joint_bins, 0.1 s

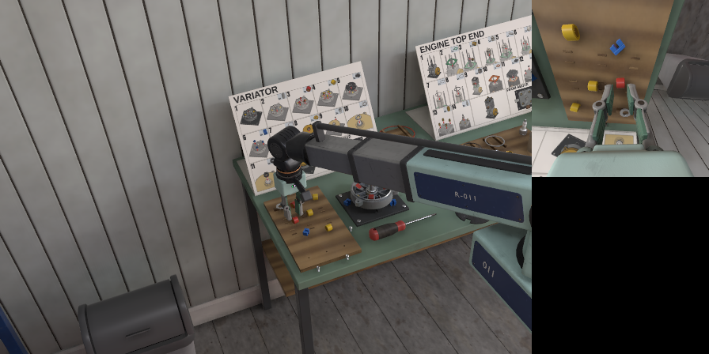R joints 65 76 124 124 0 -76 18, 345 -619 34, 0 0 -100, 99 13 0, 22. Torso joints 673. Base. Camera 714 546 1120, -20 -76 -62, -94 33 -11

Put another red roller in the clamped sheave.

128 128 128 128 128 128 128 59 128 128 128 128
